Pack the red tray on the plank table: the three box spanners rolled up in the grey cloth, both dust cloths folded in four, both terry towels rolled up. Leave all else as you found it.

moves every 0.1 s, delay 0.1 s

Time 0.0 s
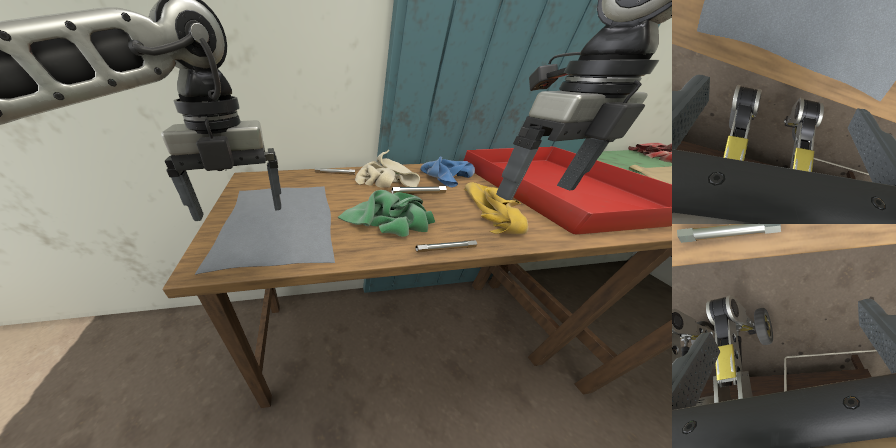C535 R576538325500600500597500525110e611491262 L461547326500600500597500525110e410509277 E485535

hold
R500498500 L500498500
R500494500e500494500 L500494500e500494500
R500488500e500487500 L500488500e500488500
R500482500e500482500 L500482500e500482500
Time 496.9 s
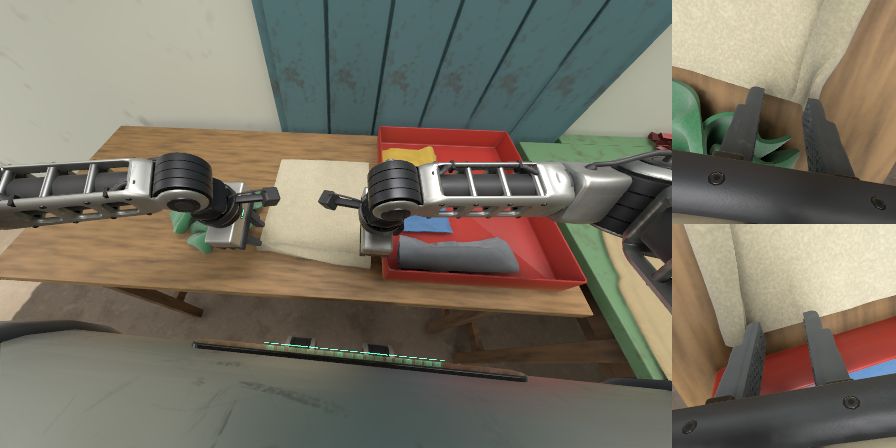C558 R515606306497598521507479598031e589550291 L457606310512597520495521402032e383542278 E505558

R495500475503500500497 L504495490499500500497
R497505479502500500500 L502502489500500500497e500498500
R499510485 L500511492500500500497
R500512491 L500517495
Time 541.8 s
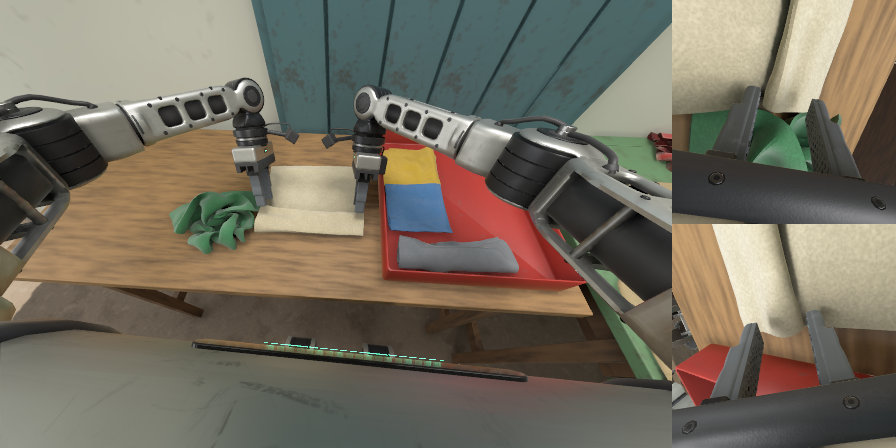C558 R513606329490587451502549587035e562548300 L457605334506587451494451413037e411543304 E505558

R500492517516501501500 L499492524518498499500
R500493518516500501504 L499493525517497499504
R499494519517500502500 L499494526517497499500
R499495519517500502504 L499495526517498499503
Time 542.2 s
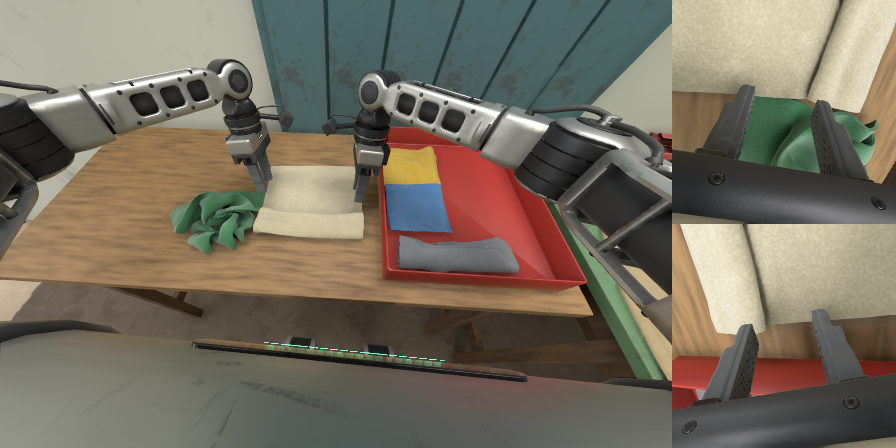C558 R513603337488596474502526596043e570544300 L457601344509597476496476403045e406539302 E505558

R499496519517500501500 L500497525515499499500
R499496519516500501500 L500498525511499499500
R500496519510500501500 L500500524506499499500
R500497517 L500502521
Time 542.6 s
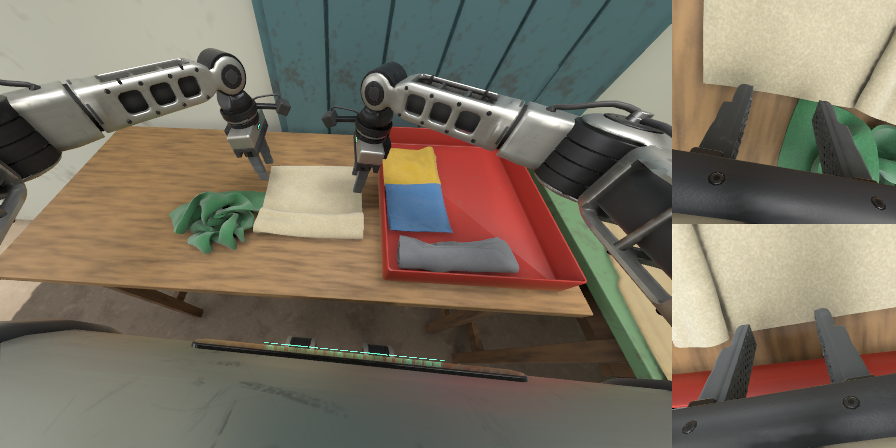C558 R512601344487599496501505600047e575543299 L457600353511599495498495400048e404538302 E505558

R499498516 L500502513
R500499516 L500501504
R500499516
R500500515
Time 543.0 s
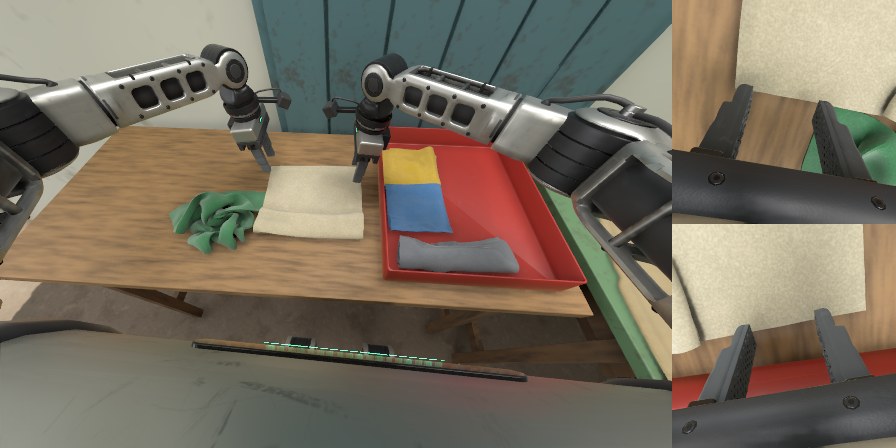C558 R512600352486599501501499600047e571542300 L457600360511599498498498400048e408538303 E505558

R500501515
R500502515
R500501510
hold
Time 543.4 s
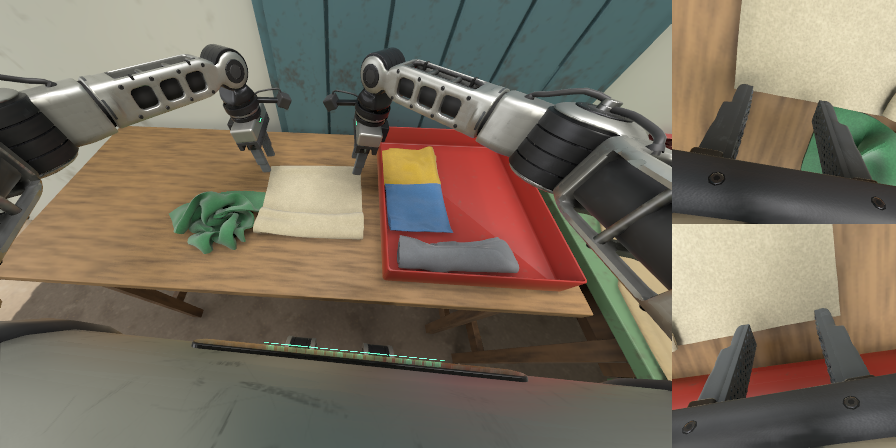C558 R512600358486599501501499600047e565541302 L457600360511599499498499400048e408538303 E505558

hold
hold
R500500485503501499503e518499498 L500499484504500501496
R500499470505501498495 L500498467507501501500
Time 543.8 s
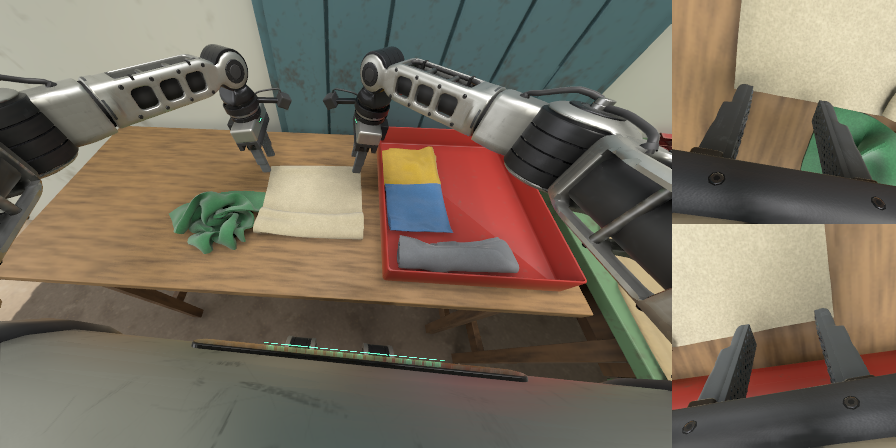C558 R512600359486599502502499600047e564541302 L457600360511599499498499400048e408538303 E505558

R500498462506501498500 L500498457508501501497
R499499463506502498500 L501500457508501501500e472496478
R500501463505502498497 L501502458507501501497e476497479
R500501463505502498500 L502502459507501500500e479498480
